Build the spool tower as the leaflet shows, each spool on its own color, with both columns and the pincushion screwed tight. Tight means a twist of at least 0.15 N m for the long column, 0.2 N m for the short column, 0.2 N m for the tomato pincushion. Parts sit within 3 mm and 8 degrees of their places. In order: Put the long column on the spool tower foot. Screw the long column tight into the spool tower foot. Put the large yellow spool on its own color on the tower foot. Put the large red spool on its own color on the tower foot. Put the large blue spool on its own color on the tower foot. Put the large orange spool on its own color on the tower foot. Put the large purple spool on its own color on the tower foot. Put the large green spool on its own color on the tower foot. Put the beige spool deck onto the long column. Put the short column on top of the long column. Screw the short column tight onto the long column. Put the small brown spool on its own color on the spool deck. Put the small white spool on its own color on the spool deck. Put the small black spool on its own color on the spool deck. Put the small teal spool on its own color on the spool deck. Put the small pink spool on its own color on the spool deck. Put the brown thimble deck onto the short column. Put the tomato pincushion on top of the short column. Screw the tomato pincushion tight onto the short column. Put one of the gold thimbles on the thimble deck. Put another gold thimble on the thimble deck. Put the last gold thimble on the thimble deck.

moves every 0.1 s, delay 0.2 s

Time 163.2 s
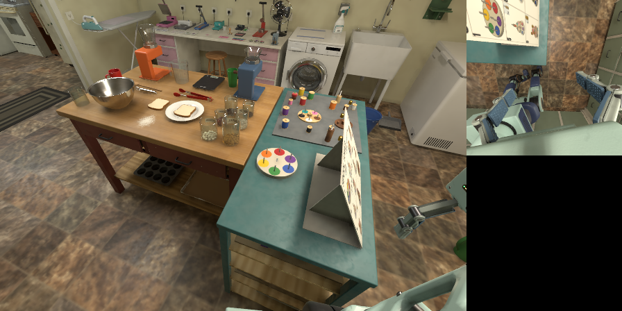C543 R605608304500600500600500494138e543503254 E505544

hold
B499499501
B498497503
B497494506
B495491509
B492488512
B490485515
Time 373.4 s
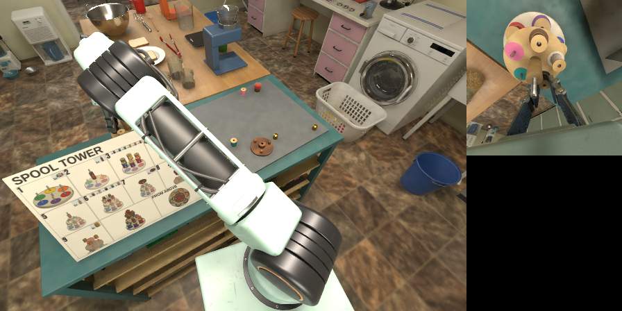C554 R390643385472596496512500401023e459552319 E482554

R500498500500500500514
R500496500500500500510
R500490500
R499484500
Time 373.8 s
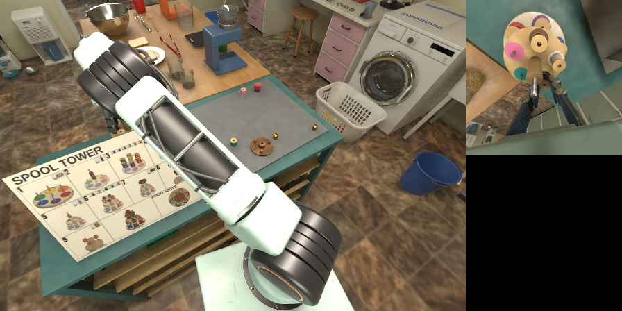C554 R390642385472596496512500401029e460552319 E482554

R499477501
R501472501500499500506
R507464502500498499500
R514459503500496498500
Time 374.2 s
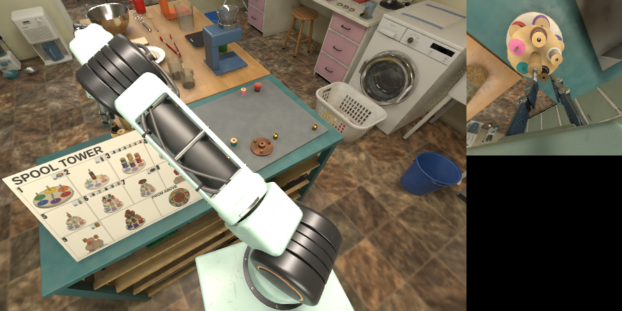C554 R389634385471596496512500401034e460550318 E482554

R525461506500494497500
R536471508500492496500
R544485509500489495500
R549496510501487494500
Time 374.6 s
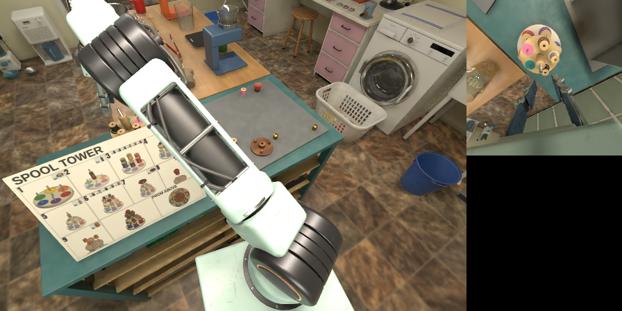C554 R398618387475597495519500402040e465543319 E482554

R549504510501486494500
R549509509502486494500
R549510508502487494500
R549510505502487494500e508490496
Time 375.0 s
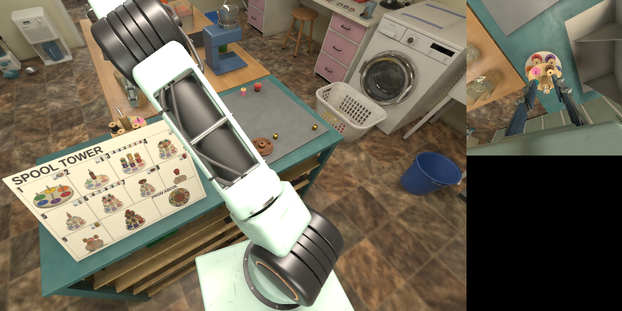C554 R419616392484598493538500408040e471537320 E482554

R549510504503486494500e508488494
R550510502504486494500
R551510499504487494500
R551510496503487494500
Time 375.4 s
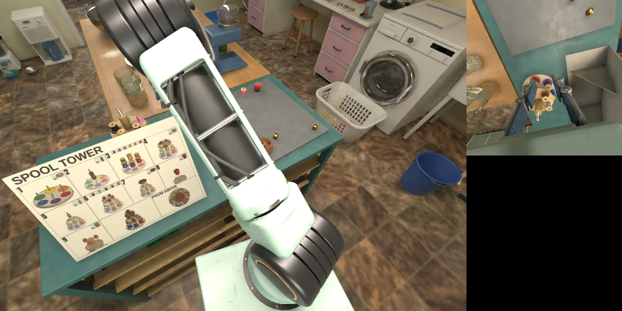C554 R441621395493600495557500418040e476532319 E482554

R549509494504486494500
R550509493504486495500
R549509491504487495500
R550512490505487495500
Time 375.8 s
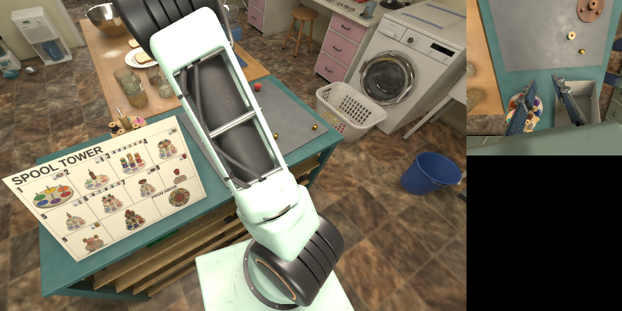C554 R466626393502600502575500433040e485522314 E482554

R547516489505486496500
R544521489505487496500
R541530491504488496500
R535537493503490497500
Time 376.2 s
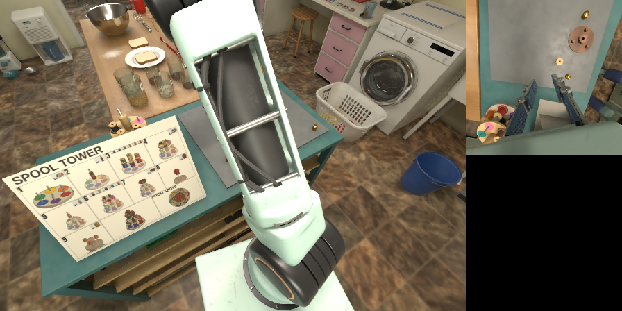C554 R484632389506599509585500448040e491516310 E482554

R524540495503493498500
R515541496502496499500
R507532498
R503521499
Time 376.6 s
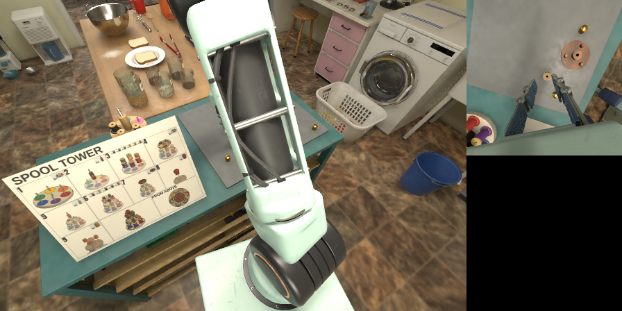C554 R498648386507599515592499460040e495516313 E482554

R500510500
R500503500
hold
hold
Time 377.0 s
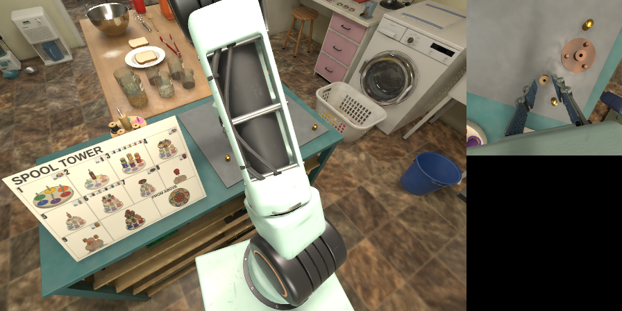C554 R499656386508598516592499461040e494520319 E482554

R500509500
R501518500
R501521501500499500500
R500517500501499500477
R500510500
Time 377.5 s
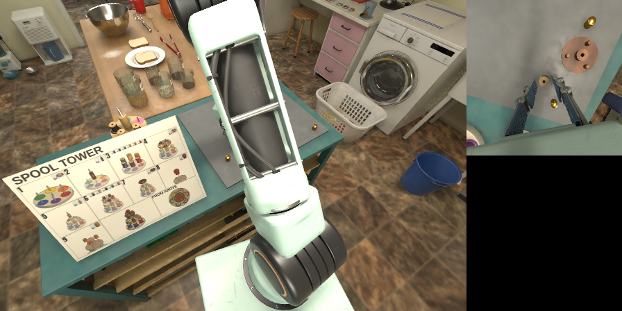C554 R499660386508598516592499460040e493522321 E482554

R500505499500500500500
hold
R500499500
R499493500
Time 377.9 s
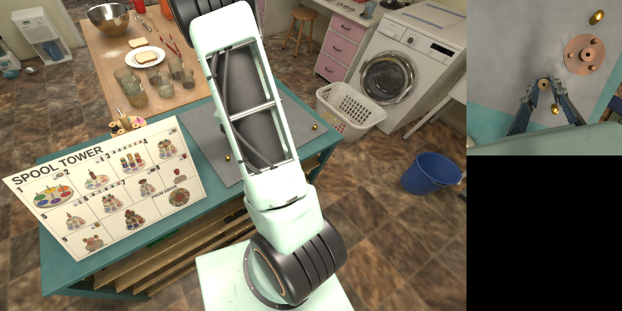C554 R500665386508598516592499461025e493525324 E482554

R499485500
R498478500
R498474502500499500500
R497477503
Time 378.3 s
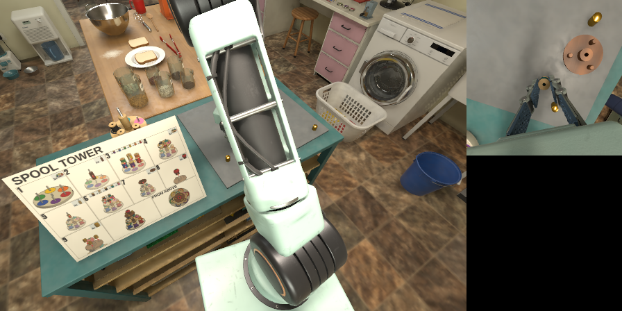C554 R499662386508598516592499461025e493523322 E482554

R497483503500499500500
R498492502
hold
hold
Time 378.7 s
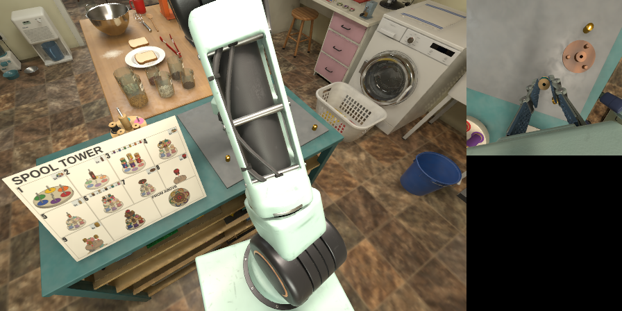C554 R498652387507598517593500463025e495519316 E482554

hold
R495489503500498500500
R488477507500496500500
R478471514500493500500
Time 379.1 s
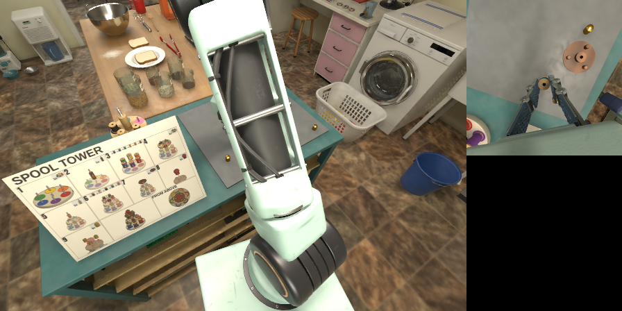C554 R498652387507598516593499463025e494519316 E482554

R469471521500490500500
R462477525499488499500
R458484526500487500500
R456491527501487500500
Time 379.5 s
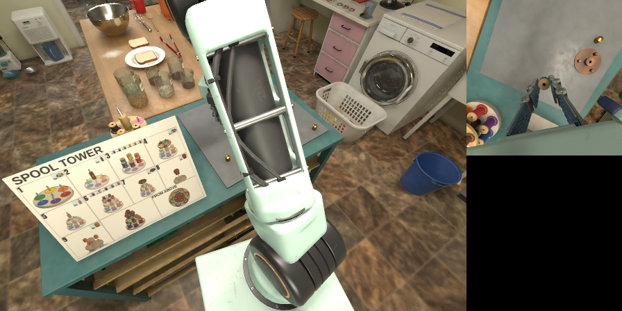C554 R486639394505598517597499475025e494517313 E482554

R455495526501487501500
R453497524500487501500
R452497519500487501500
R449496513501487501500
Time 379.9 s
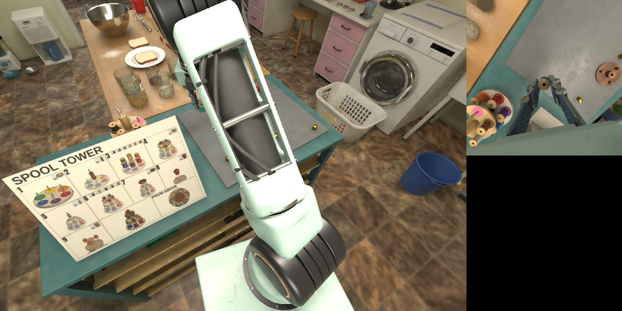C554 R466635406502598517600499495025e489523319 E482554

R448496508501487500500
R446496503501487500500
R447496499501487501500
R446496494500486501500e480517500
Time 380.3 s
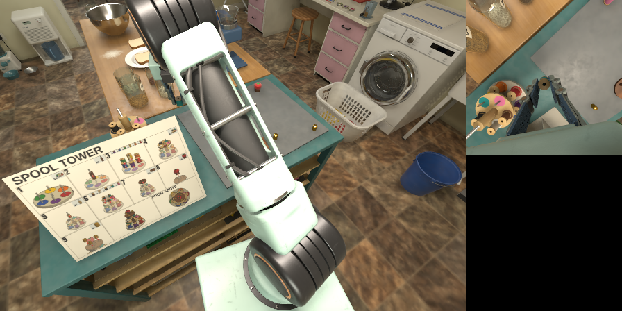C554 R441633410499598517599498517025e480534325 E482554

R446496489500487501500e479518498
R447496486501488500500
R450495485500488500500
R450495484500490501500
